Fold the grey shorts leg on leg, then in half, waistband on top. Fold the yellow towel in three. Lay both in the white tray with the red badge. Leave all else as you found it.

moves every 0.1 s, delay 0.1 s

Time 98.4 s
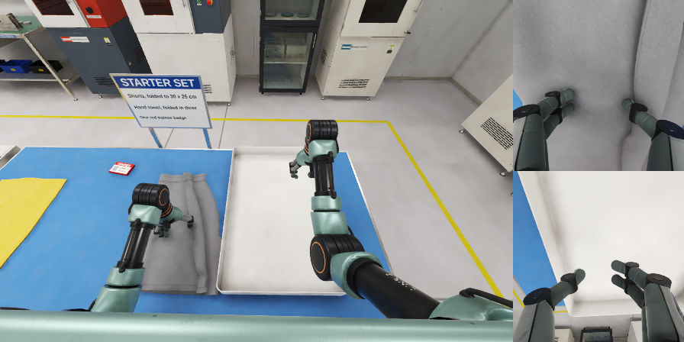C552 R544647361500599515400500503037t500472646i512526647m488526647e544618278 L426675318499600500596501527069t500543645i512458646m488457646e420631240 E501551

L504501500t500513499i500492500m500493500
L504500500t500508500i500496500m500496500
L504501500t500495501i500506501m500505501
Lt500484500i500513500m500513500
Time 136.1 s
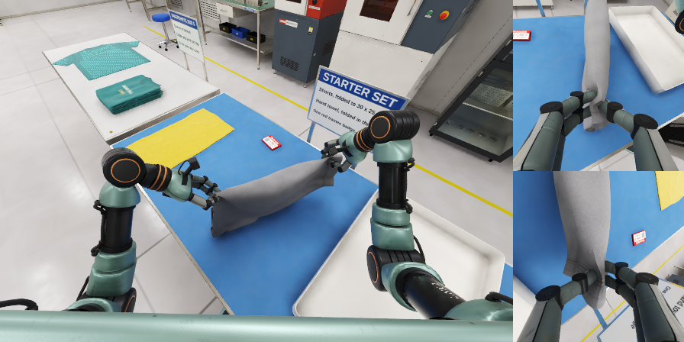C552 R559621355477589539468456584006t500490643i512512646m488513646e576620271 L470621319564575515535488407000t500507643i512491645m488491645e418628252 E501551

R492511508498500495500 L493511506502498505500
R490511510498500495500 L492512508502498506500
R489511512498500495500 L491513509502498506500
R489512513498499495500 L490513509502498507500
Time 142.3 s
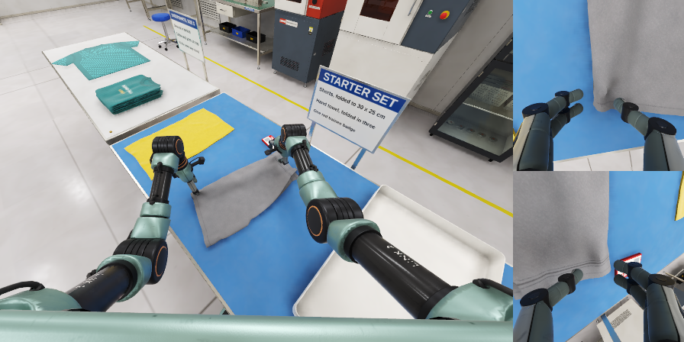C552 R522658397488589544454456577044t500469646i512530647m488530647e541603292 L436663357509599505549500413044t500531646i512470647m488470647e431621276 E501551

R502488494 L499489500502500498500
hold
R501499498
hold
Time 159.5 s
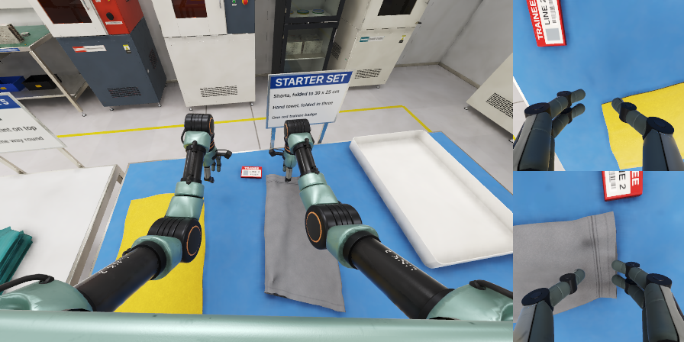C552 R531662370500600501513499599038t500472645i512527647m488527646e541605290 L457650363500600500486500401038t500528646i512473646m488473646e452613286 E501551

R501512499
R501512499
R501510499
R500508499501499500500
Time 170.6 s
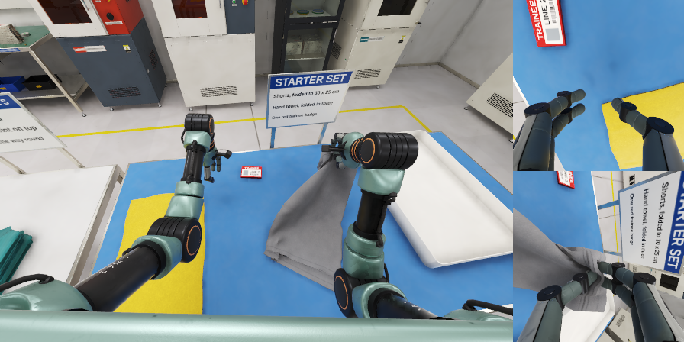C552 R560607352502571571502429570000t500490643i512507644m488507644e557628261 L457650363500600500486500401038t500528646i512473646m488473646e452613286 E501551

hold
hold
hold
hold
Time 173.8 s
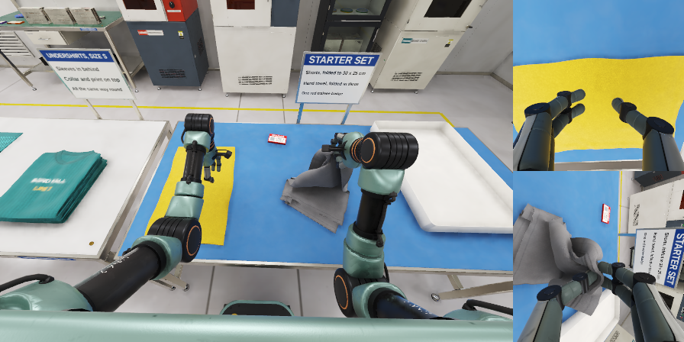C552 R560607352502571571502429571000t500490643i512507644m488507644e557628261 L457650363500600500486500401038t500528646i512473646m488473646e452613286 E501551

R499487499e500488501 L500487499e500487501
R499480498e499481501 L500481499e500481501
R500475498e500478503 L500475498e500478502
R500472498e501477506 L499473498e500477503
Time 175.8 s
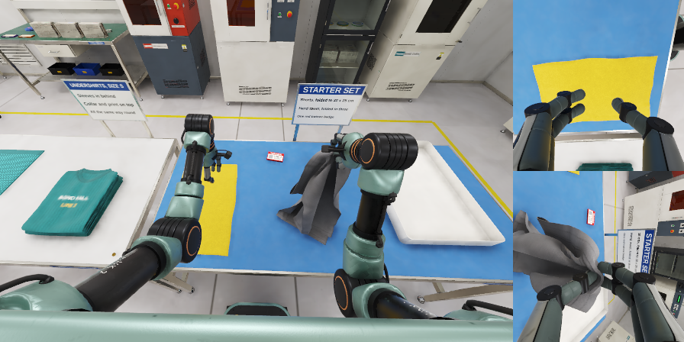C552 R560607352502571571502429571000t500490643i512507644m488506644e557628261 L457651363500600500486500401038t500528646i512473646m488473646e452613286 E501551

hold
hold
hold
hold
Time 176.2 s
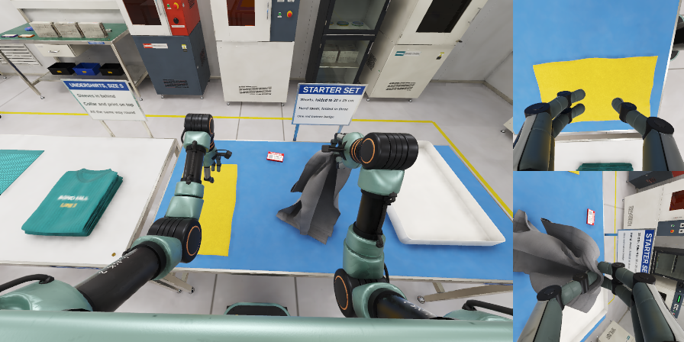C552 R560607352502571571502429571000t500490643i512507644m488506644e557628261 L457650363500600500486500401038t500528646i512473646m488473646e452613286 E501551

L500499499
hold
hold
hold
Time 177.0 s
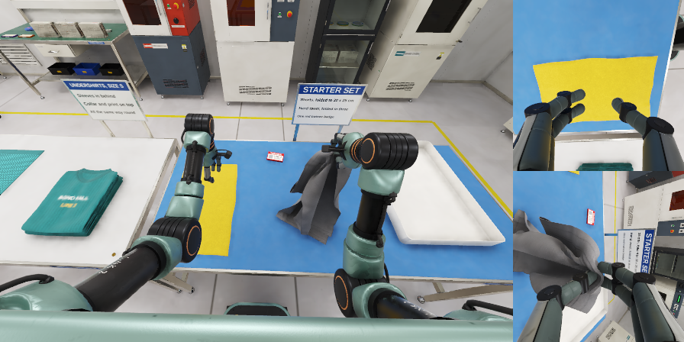C552 R560607352502571571502429571000t500490643i512507644m488506644e557628261 L457651363500600500486500401038t500528646i512473646m488473646e452613286 E501551

hold
hold
hold
hold
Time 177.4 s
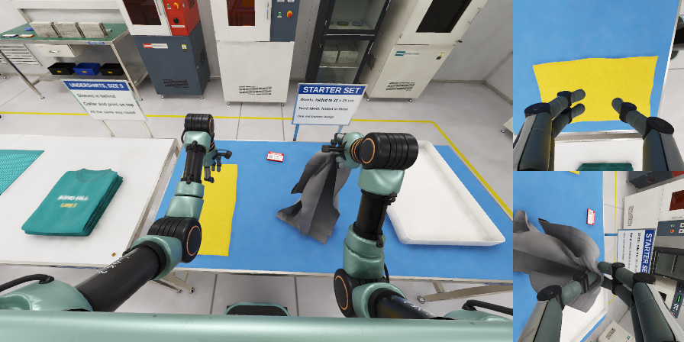C552 R560607352502571571502429571000t500490643i512507644m488506644e557628261 L457651363500600500486500401038t500528646i512473646m488473646e452613286 E501551

hold
hold
hold
hold
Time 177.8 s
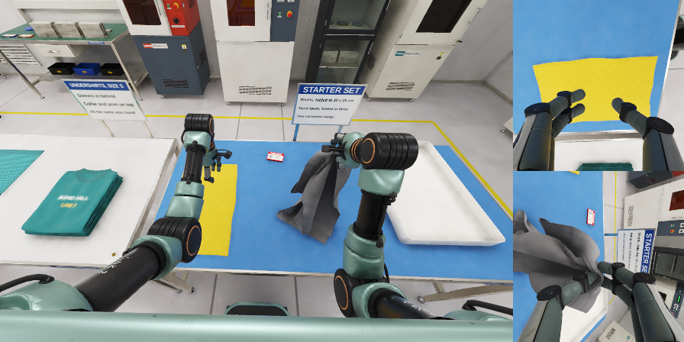C552 R560607352502571571502429571000t500490643i512507644m488506644e557628261 L457651363500600500486500401038t500528646i512473646m488473646e452613286 E501551

hold
hold
hold
hold
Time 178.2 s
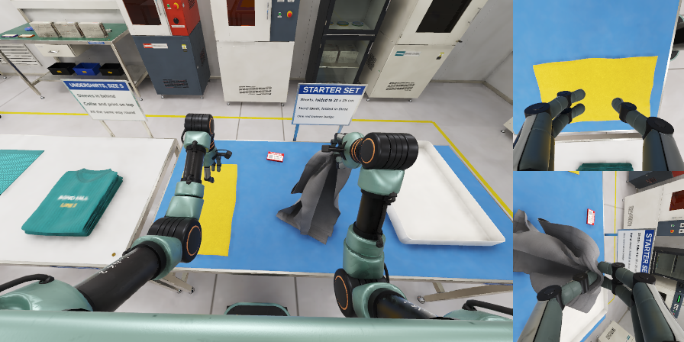C552 R560607352502571571502429571000t500490643i512507644m488506644e557628261 L457651363500600500486500401038t500528646i512473646m488473646e452613286 E501551

hold
hold
hold
hold
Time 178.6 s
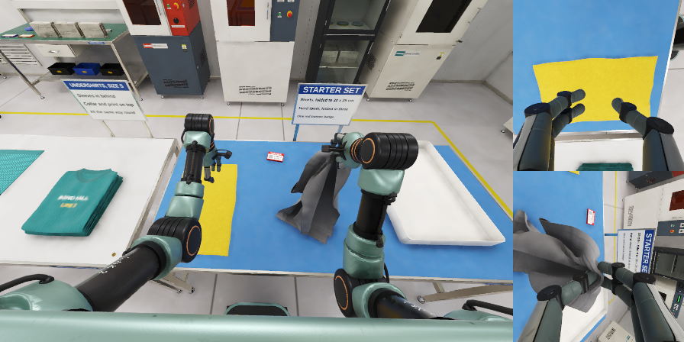C552 R560607352502571571502429571000t500490643i512507644m488506644e557628261 L457651363500600500486500401038t500528646i512473646m488473646e452613286 E501551

hold
hold
hold
hold
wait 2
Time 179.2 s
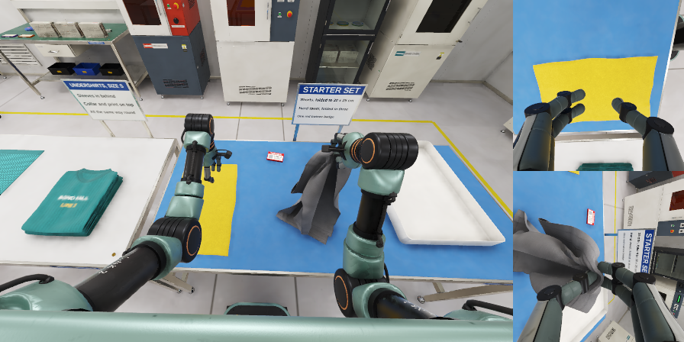C552 R560607352502571571502429571000t500490643i512507644m488506644e557628261 L457651363500600500486500401038t500528646i512473646m488473646e452613286 E501551

hold
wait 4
R500497499
R500492499e500494502 L500493499e500493502
R499485498e500485501 L500485499e500485502
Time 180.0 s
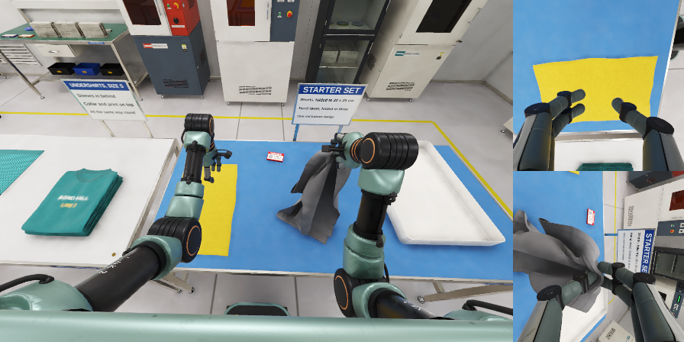C552 R560607352502571571502429571000t500490643i512507644m488506644e557627261 L457651363500600500486500401038t500528646i512473646m488473646e452613286 E501551

R499478498e499479501 L500478499e500479502
R499476498e500478502 L499476498e500477501
R500479498e500479500 L499479498e499478501
R500487498e501486499 L500488498e499485501
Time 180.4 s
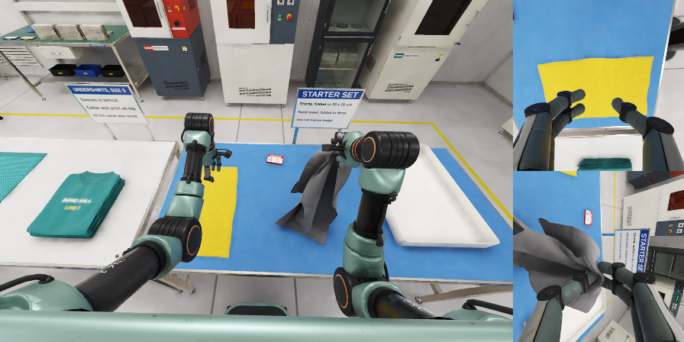C552 R560606352502570571502429570000t500490643i512507644m488506644e557627261 L457650363500600500486500401038t500528646i512473646m488473646e452612286 E501551

hold
L500499499
hold
hold
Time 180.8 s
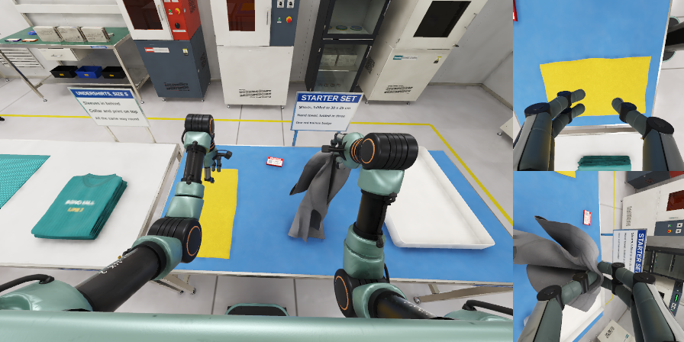C552 R560607352502571571502429571000t500490643i512507644m488506644e557628261 L457651363500600500486500401038t500528646i512473646m488473646e452613286 E501551

hold
hold
hold
hold
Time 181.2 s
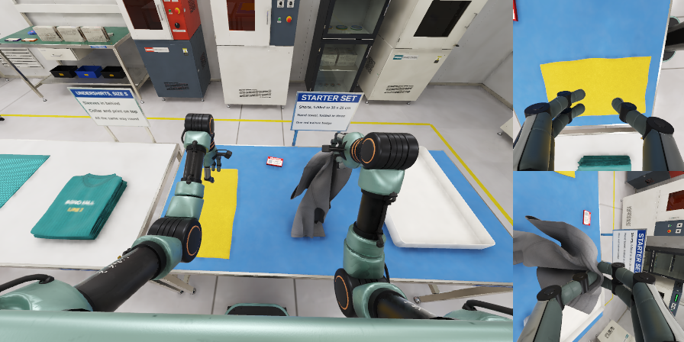C552 R560607352502571571502429571000t500490643i512507644m488506644e557628261 L457650363500600500486500401038t500528646i512473646m488473646e452613286 E501551

hold
hold
R499495500501500500500
R499492501502500500500
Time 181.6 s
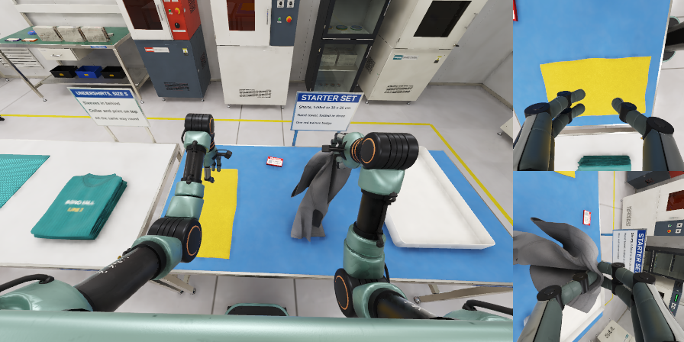C552 R560607352502570571502429570000t500490643i512507644m488506644e557628261 L457651363500600500486500401038t500528646i512473646m488473646e452613286 E501551

R500490503504500500500
R500489504504500500500
R500487505505500500500
R500486505505500500500
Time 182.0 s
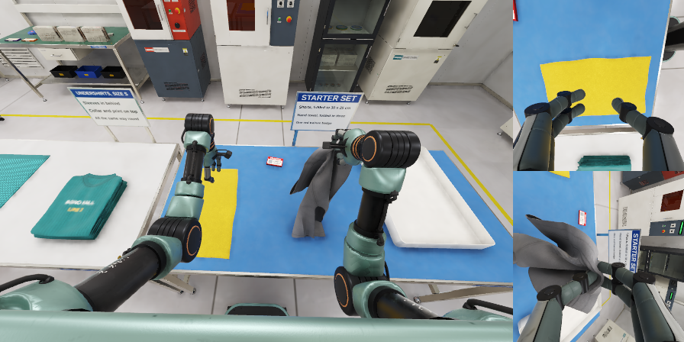C552 R560604354502568574502426567000t500490643i512507644m488506644e557627262 L457650363500600500486500401038t500528646i512473646m488473646e452613286 E501551

R501486505505500500500
R501486505505500500500t500517491
R500487505505500500500
R499488504505500500500
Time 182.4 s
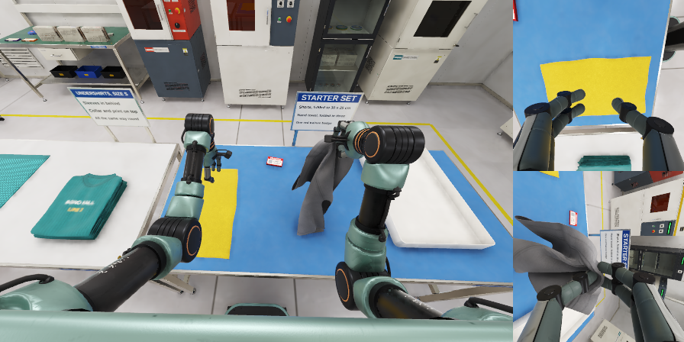C552 R561598357502561579502421561000t500490643i512507644m488506644e558626265 L457650363500600500486500401038t500528646i512473646m488473646e452613286 E501551

R499489503504500499500
R500491502503500499500
hold
R500498499
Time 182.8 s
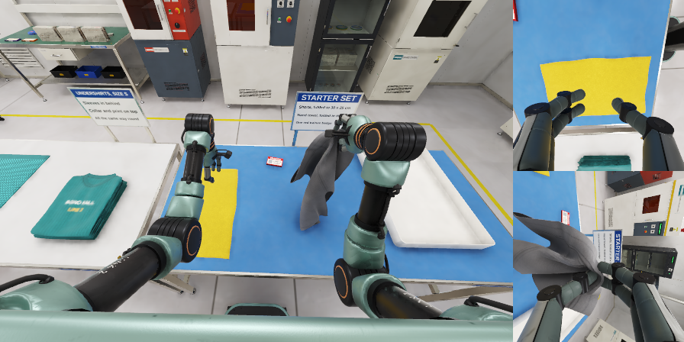C552 R561594359503557582501418557000t500490643i512507644m488506644e558626266 L457650363500600500486500401038t500528646i512473646m488473646e452613286 E501551

hold
hold
hold
hold
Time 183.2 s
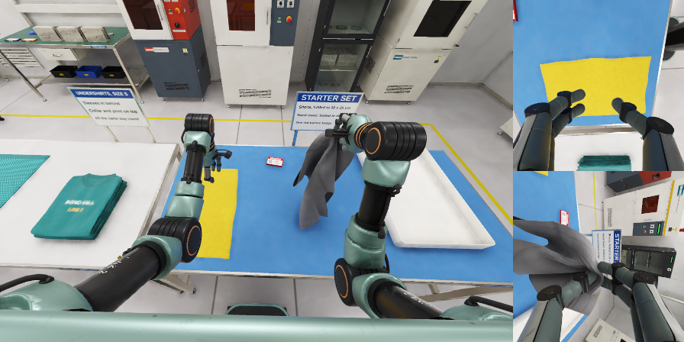C552 R561594359503557582501418557000t500490643i512507644m488506644e558626266 L457650363500600500486500401038t500528646i512473646m488473646e452613286 E501551

hold
R499498497
hold
hold
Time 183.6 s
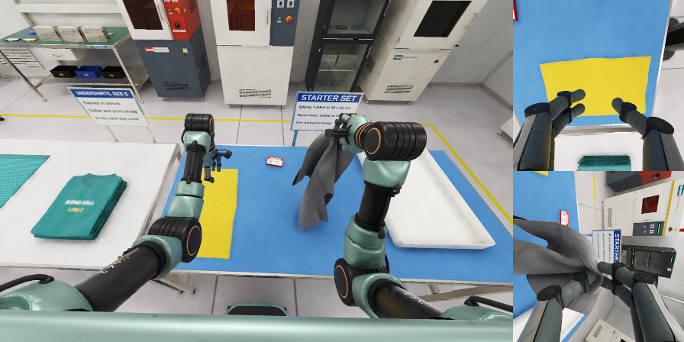C552 R561594359503557582501418557000t500490643i512507644m488506644e557626265 L457651363500600500486500401038t500528646i512473646m488473646e452613286 E501551

hold
hold
hold
hold
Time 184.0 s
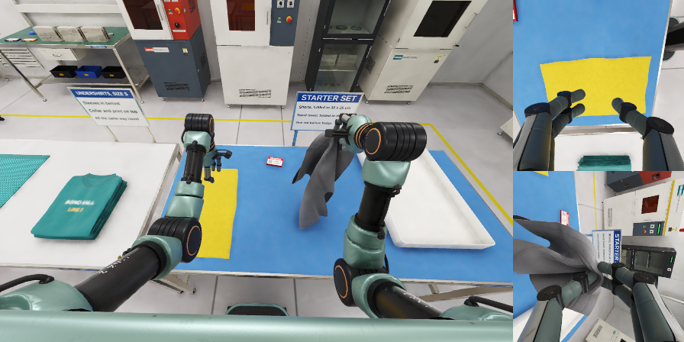C552 R561594359503557582501418557000t500490643i512507644m488506644e557626266 L457650363500600500486500401038t500528646i512473646m488473646e452613286 E501551

hold
hold
hold
hold
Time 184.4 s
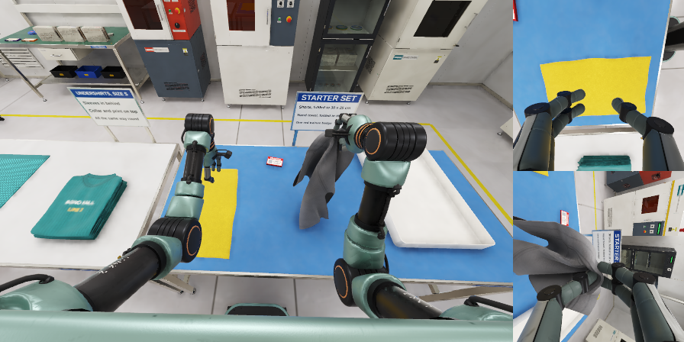C552 R561594359503557582501418557000t500490643i512507644m488506644e557626266 L457650363500600500486500401038t500528646i512473646m488473646e452613286 E501551

hold
hold
hold
hold
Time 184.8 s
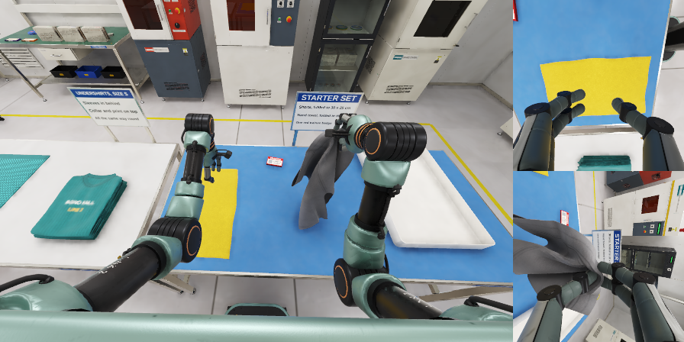C552 R561594359503557582501418557000t500490643i512507644m488506644e557626266 L457650363500600500486500401038t500528646i512473646m488473646e452613286 E501551

hold
hold
hold
hold
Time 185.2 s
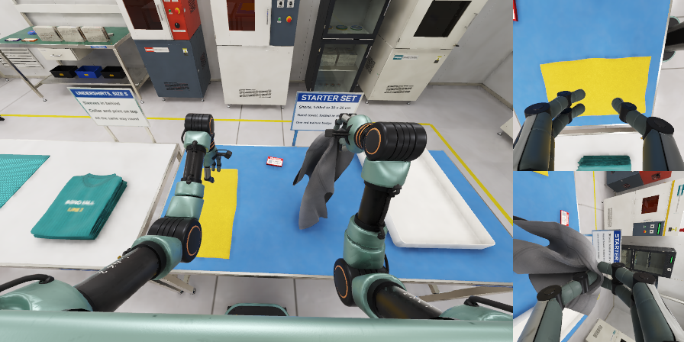C552 R561594359503557582501418557000t500490643i512507644m488506644e557626266 L457650363500600500486500401038t500528646i512473646m488473646e452613286 E501551

hold
hold
hold
hold
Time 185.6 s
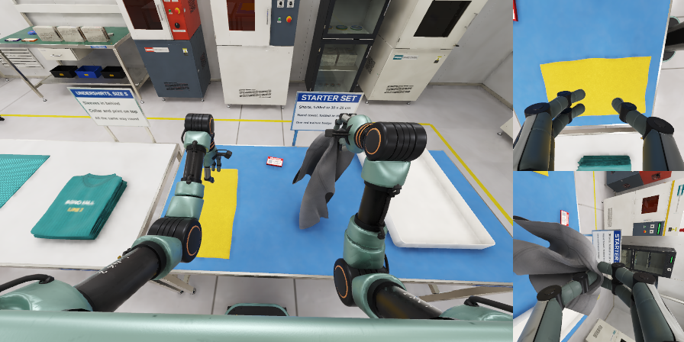C552 R561594359503557582501418557000t500490643i512507644m488506644e557626266 L457650363500600500486500401038t500528646i512473646m488473646e452613286 E501551

hold
hold
hold
hold
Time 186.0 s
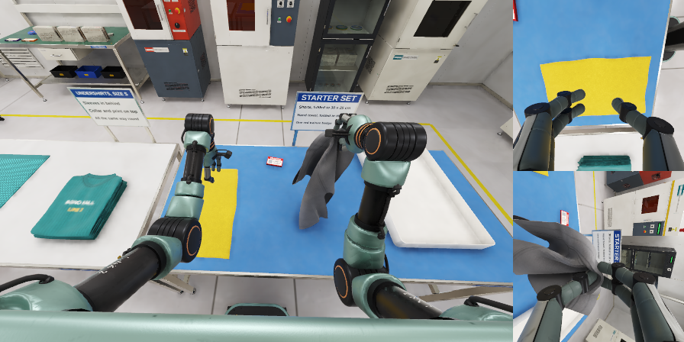C552 R561594359503557582501418557000t500490643i512507644m488506644e557626266 L457650363500600500486500401038t500528646i512473646m488473646e452613286 E501551

hold
hold
hold
hold
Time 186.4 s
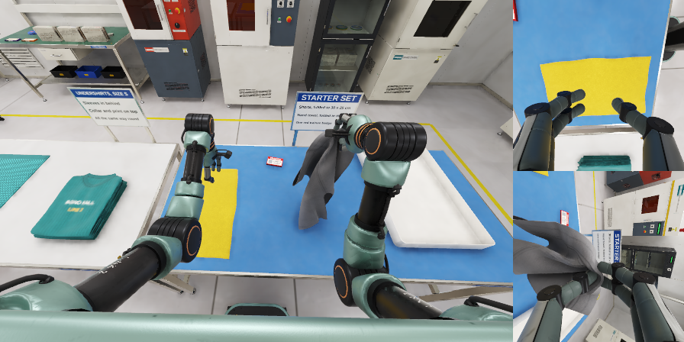C552 R561594359503557582501418557000t500490643i512507644m488506644e557626266 L457650363500600500486500401038t500528646i512473646m488473646e452613286 E501551

hold
hold
hold
hold
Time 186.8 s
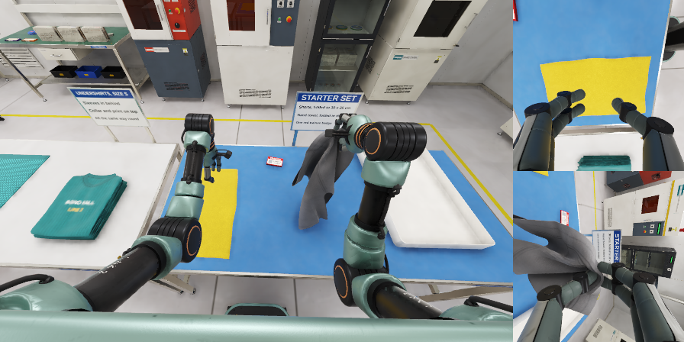C552 R561594359503557582501418557000t500490643i512507644m488506644e557626266 L457650363500600500486500401038t500528646i512473646m488473646e452613286 E501551

hold
hold
hold
hold
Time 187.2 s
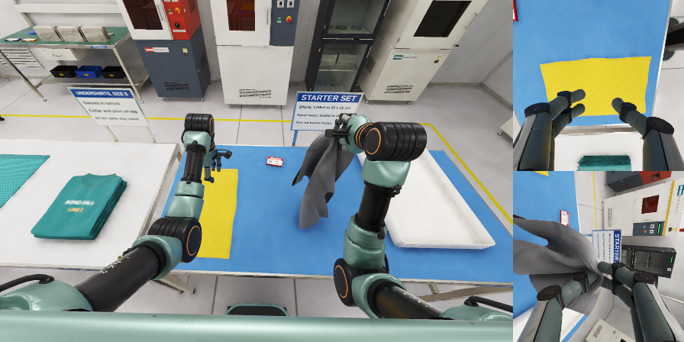C552 R561594359503557582501418557000t500490643i512507644m488506644e557626266 L457650363500600500486500401038t500528646i512473646m488473646e452613286 E501551

hold
hold
hold
hold
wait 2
